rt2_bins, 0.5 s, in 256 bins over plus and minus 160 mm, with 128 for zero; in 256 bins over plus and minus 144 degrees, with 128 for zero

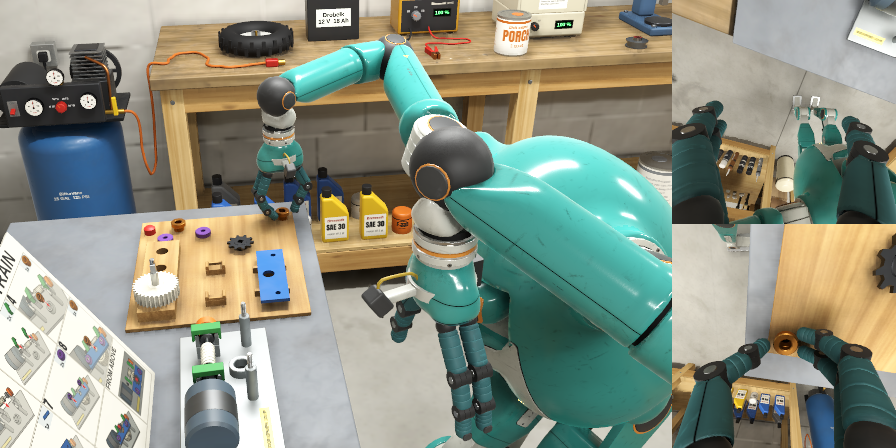R 297 -453 32, -1 0 -100, 100 -4 -1, 29, tips 0 -24 145, 12 22 147, -12 23 147. L 394 266 228, 0 0 -100, 0 -100 0, 126, tips 0 75 145, 12 -74 147, -12 -74 147. Base. Camera 716 741 742, -35 -79 -51, -91 41 -1

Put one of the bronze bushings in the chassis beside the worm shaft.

0 128 128 128 128 128 128 242 128 133 127 128 124 128 128 124 128 128 128 128 128 128 128 0 128 128 128 128 128 128 128 128 128 128 128 128
